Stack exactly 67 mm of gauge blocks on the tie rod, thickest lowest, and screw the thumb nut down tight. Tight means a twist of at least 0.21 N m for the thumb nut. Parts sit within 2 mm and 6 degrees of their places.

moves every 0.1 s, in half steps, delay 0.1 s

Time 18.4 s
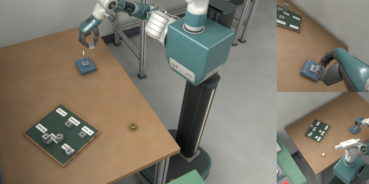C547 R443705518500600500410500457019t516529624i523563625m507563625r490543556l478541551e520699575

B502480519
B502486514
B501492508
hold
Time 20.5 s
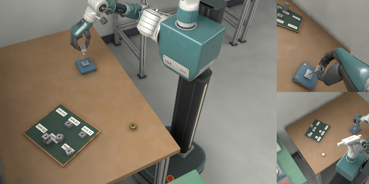C547 R434710518499600499413499451019t515529624i523563625m507563625r490543556l478541551e511699578

R500506497
hold
hold
R501498499
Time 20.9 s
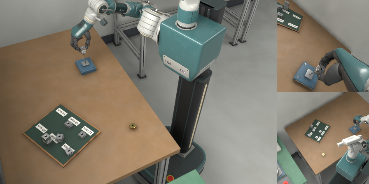C547 R434711518499600499413499451019t515529624i523563625m507563625r490543556l478541551e512697579

R501500499
R501510499e509494502
R501522499e514486505
R500536497e522480509
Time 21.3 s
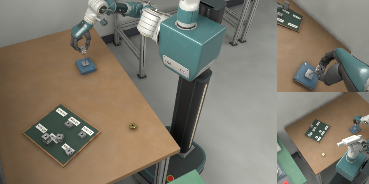C547 R434712518499600499413499451019t515529624i523563625m507563625r490543556l478541551e513697580

R500544497e522472509
R501550499e522468509
R501548499e519470509
R501540499e509474505
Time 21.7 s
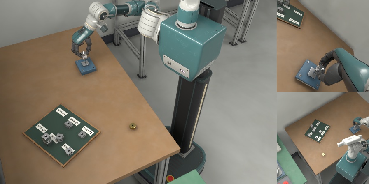C547 R434721518499600500413499451019t515529624i523563625m507563625r490543556l478541551e517691582

R500528497e507482507
R500518497e500480506
R501512499e499482504
Ri500492498m499493498
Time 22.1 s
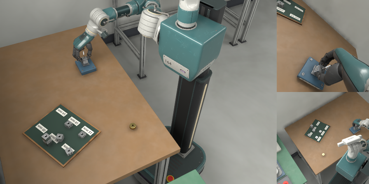C547 R434728518499600499413499451019t515529624i523563625m507563625r490543556l478541551e519686583

hold
hold
Rt500508498i499496499m500497499e499490501
Rt499500500i499500500m501500500e494478503
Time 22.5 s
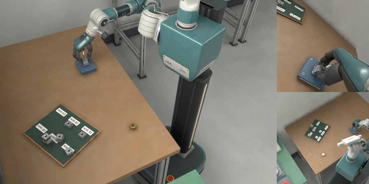C547 R434728518499600499413499451019t516529624i524563625m506563625r490543556l478541551e519685583

Rt500499500i499501500m500501500
Rt500498500i500502500m500502500e496480504
R500500497t500498500i500502500m500502500
R500496497t500498500i500503500m500503500e493474505
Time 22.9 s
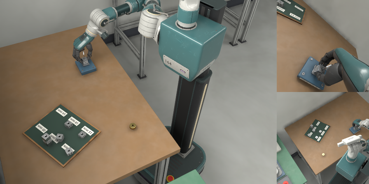C547 R434729518499600499413499452023t515527624i524565626m506565625r490543556l478541551e519681584

R500486497t500492500i500509500m500508500r500500503l500500502e493468505
R503472497500498500500t500488500i500513500m500513500r500499504l500499503e497462506
R501444496500494500500t500490500r500498507l501498506e490440505
R500418489501488501500e489442506
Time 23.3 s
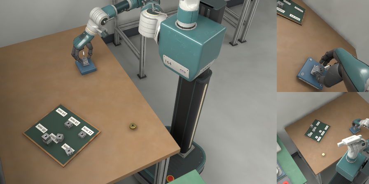C547 R434726518499600499413499451039t515519624i524574626m506573625r490542558l478541553e518675585

R497404473501482501500r500500503l500500503e472464501
R497402456501478501500m500501500r500500502l500500502e452484499
R494418432501474501500r500500502l500500502
R493438413501474501500
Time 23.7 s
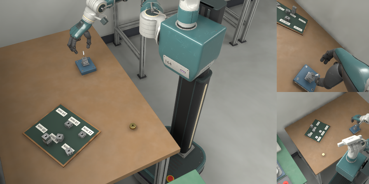C547 R434707513498600500419498441050t515514624i524579626m506579625r490541564l478540558e512666586

R490462396503476503500r500500502
R490484387501478501500
R492502384501480501500
R492512384501482501500
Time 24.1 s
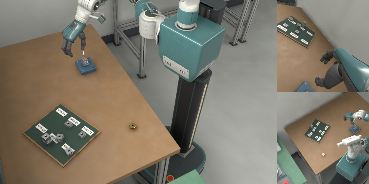C547 R432698493496600501431498427051t515514624i524579626m507580625r490541566l478539559e489663582

R492514384500482503500
R492514387500482503500
R494514388500482503500
R494516388501482501500
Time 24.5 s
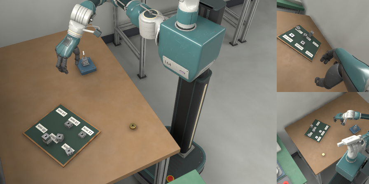C547 R430701469495600502442499419051t515514624i524579626m507580625r490541566l479539559e463663568

R494516388501482501500e418508409
R494514388500482503500e427504405
R494514388500482503500e436504404
R495516390500482503500e446508402
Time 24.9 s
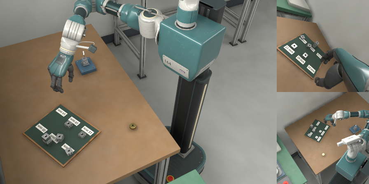C547 R428704445494600502453500412051t515514624i524579626m507580625r490541566l479539559e444665548

R494520391500482503500e455504401
R494528394500482503500
R494544403500482503500
R495560414500480503500
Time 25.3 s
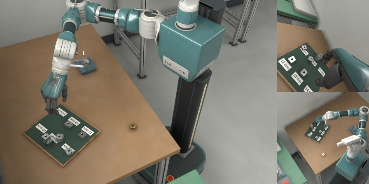C547 R426709421493600503466500406051t515514624i524579626m507580625r490541566l479539559e434666525

R497574435499478504500
R498578458499480504500
R501564482500484503500
R500540494
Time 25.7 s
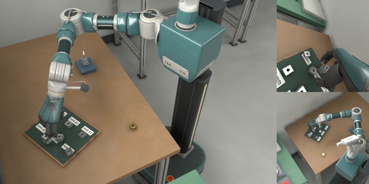C547 R425724406491600502480500402051t515514624i524579626m507580625r490541566l479539559e431672512

R503518500499496501500
hold
hold
hold
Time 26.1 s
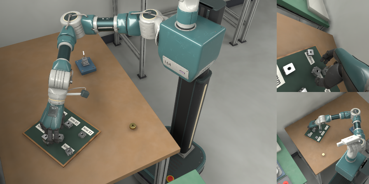C547 R425729405490599502485500401051t515514624i524579626m507580625r490541566l479539559e431674511

hold
hold
R504498501
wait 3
R503510503t500506500i500494500m500494500
R502520504t500511500i500489500m500489500
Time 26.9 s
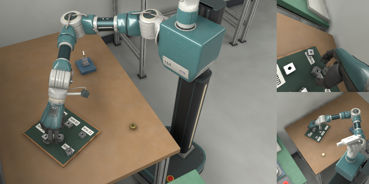C547 R425729406490599502484500401051t515514624i524579626m507580625r490541566l479539559e431674511

R502524504t500512500i500487500m500488500
R501522501t500511500i500488500m500488500
R503518500t500509500i500494500m500495500
R503512500t500503500i500498500m500495500
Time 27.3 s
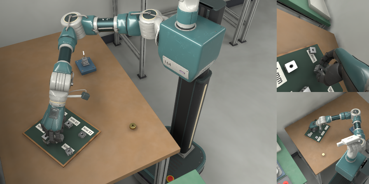C547 R424734406490599502484500401025t515526624i524566626m507566626r490541566l479539559e432676512

Rt500502499i500497499m500498499
Rt501508497i499493498m500495498r500500497l500500498
R503500500t502515495i499491497m499493496
Rt502516495i499491497m499493497r500500497l501500497
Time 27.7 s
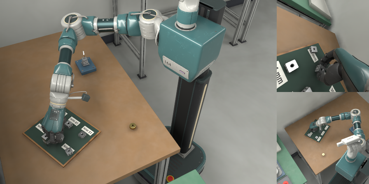C547 R424736406490599501485500401020t515528624i524563626m507563625r490541565l478539558e432676511

Rt502517495i499491497m499492497r500500497
R503496500r500500497l501501498
R503486500r500500497l500501498
R504474501500504500500r500500497l500500498
R503464511500514500500l500500498
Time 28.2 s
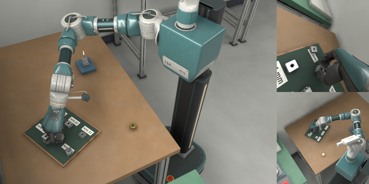C547 R424735406490599502484500401019t515528624i524562625m506563625r490541561l479540555e432676512

R503458527500522500500r500501497l500501498
R502448554500528500500
R502442578500528500500
R501444593501526501500r499501499l500501499
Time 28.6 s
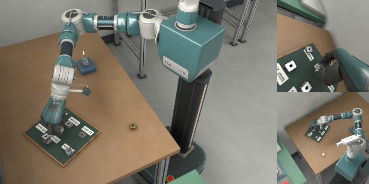C547 R425726412491600503471500404019t515528624i524562625m506563625r490541557l479541552e432673517

R501446596501522501500
R501448596500520500500
R503450598501518499500
R501452599501522499500
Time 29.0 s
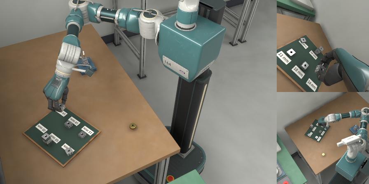C547 R424715432490599504454499411019t515528624i524562625m506563625r490542557l478542551e438668535

R501458596501524499500
R502470581501528499500
R503484559503528500500
R503496532501522501500
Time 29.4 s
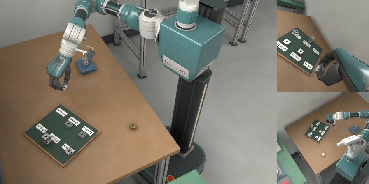C547 R424706452492600506439500421019t515528624i524562625m506563625r490542557l478542551e447665552

R502502513500514500500
hold
hold
hold
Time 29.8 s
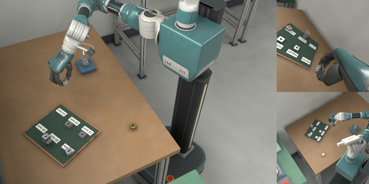C547 R424706457493600507431500428019t515528624i524562625m506563625r490542557l478542551e449664554

B499500499
B495498490
B486495474
B476491455
B469489442
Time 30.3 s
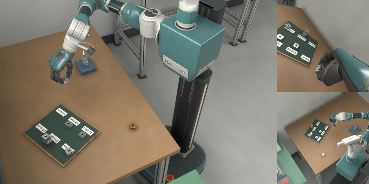C547 R424707462493599508428501430019t515528624i524562625m506563625r490542557l478542551e452664560

B465488435
B465488436
Rt501517495i498491497m500493498r500501499 B469489443
B476492456
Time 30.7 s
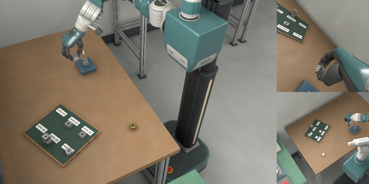C547 R430706501494599508417500444019t515528624i524562625m506563625r490542557l478542551e475664591

B486495472
hold
hold
hold
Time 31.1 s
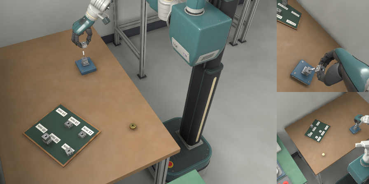C547 R436706520495599509412500452019t515528624i524562625m506563625r490543556l478542551e488665604

hold
hold
hold
hold
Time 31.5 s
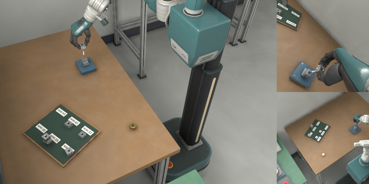C547 R435706518495599509412500452019t515528624i524562625m506563625r490543556l478542551e488664603

hold
hold
R503500500
R504504498
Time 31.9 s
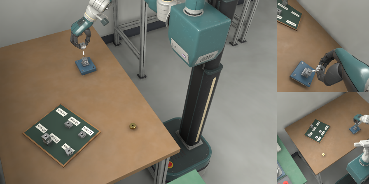C547 R435706518495599509412500452019t515528624i524562625m506563625r490543556l478542551e488664604

R503508497501502501500
R501508496
R501508496
R503508497500500503500
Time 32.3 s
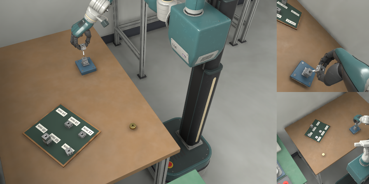C547 R435708518495599510412500453019t515528624i524562625m506563625r490543556l478542551e487665603

R503508497
R504508498
R501508499
R503510500
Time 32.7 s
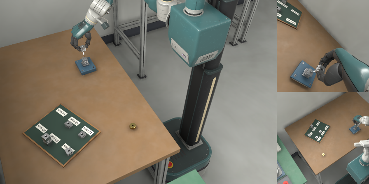C547 R435710518494599510412499453019t515528624i524562625m506563625r490543556l478542551e487665603

R504510498
R504510498
R501506499
hold
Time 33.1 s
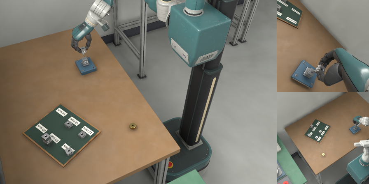C547 R435713518494599510412499453019t515528624i524562625m506563625r490543556l478542551e487665603

hold
R504508498
R504518498
R503530500
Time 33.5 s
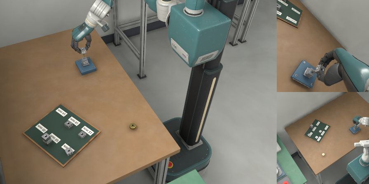C547 R435714518494599510412499453019t515528624i524562625m506563625r490543556l478542551e487665603

R501536499t503517496m500492497
R503532500
R503522500
R504514498
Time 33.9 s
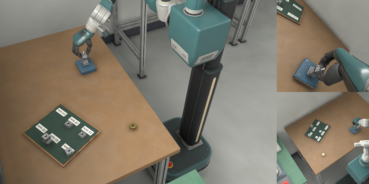C547 R434721518494599510412499453019t515528624i524562625m507562625r490543556l478542551e487666603

R503508497
hold
R503502500
hold
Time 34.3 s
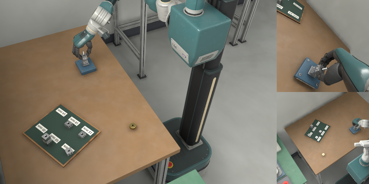C547 R435723518494599510412499453019t516528624i524562625m507562625r490543556l478542551e487667603

hold
Rt501509498i499495499m500496499
R503500500t500499500i500499500m500499500
Ri500501500m500501500
Rt500499500i500502500m500502500
Rt500499500i500502500m500503500
R504496498t500498500i500503500m500503500
R504486498t500492500i500508500m500509500r500498503l501498502
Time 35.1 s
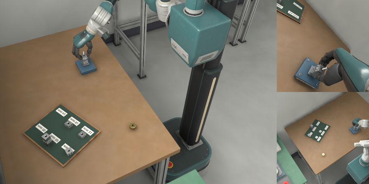C547 R435723518494599510412499453024t516526625i524565626m507565626r490543556l478542551e487667603

R503472497t500488500i500513500m500513500r500497504l500499503
R501446493500500500500i500512500m499511500r500498506l500498505
R502424483499500499500l500499503
R502422453497498497500
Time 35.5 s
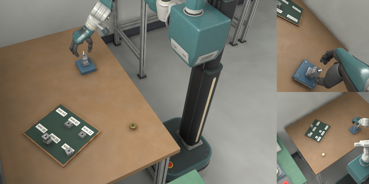C547 R435715517494599509412499453049t515515625i524578626m506578626r490540561l478540555e487666603

R502436423r500500502l501500502
R503462402499498499500r500500502e421500430
R504488392499498499500r500500502e422500420
R504508389499498499500r500500502l500500502
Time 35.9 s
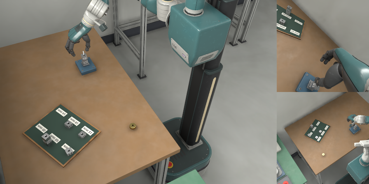C547 R434704500495600508413500451051t515513625i524580626m506579626r490540564l479540558e474666592

R504518389t500501500
R504524392497498500500
R504524392496498499500
R504524392
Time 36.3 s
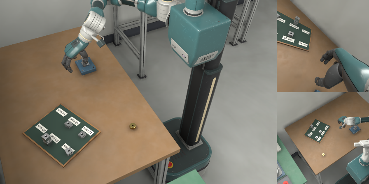C547 R435708477496600506413500450050t515514625i524580626m506579626r490540566l478540559e459668572

R504524392
R504524392497498500500
R504524392
R504526392497498500500
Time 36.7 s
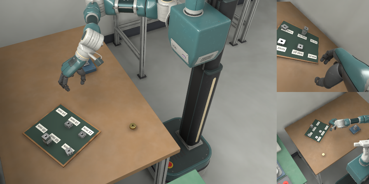C547 R435713454498600505414501450050t515514625i524580626m506579626r490540566l478540559e452671550

R504526392497498500500
R504524392
R504524392497500500500
R504524392496500499500
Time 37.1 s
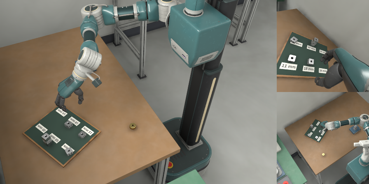C547 R435719431498600504414501449050t515514625i524580626m506579626r490540566l478540559e451674528

R503526394496498499500
R503526394
R503528394
R503530402497498500500
